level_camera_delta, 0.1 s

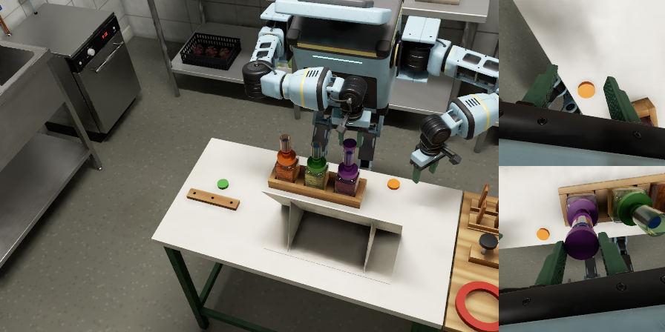R 197 1143 1092, 0 100 0, -96 0 26, 43. L 442 1287 1056, 0 100 0, -85 0 -52, 62. Base. Camera 1410, -8 74 66, 99 11 0

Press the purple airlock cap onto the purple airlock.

R499501500500500500499 L500500500 B500500500
